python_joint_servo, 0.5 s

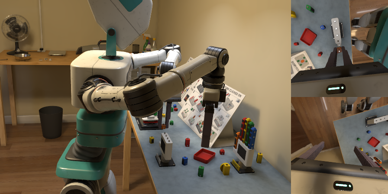R joints 119 55 -97 102 -70 103 -121, 430 -281 1117, 0 0 -100, 19 98 0, 128. L joints 100 25 -91 125 -80 88 23, 301 56 993, 0 0 -100, -98 -22 0, 21. Torso joints 386. Base. Camera 242 -1217 1553, -2 95 -32, 100 4 5
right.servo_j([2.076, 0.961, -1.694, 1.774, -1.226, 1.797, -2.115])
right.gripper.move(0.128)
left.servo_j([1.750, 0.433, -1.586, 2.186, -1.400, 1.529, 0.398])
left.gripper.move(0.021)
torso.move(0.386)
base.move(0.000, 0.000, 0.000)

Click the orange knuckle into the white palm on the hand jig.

left.servo_j([1.652, 0.422, -1.690, 2.195, -1.558, 1.464, 0.419])
left.gripper.move(0.000)
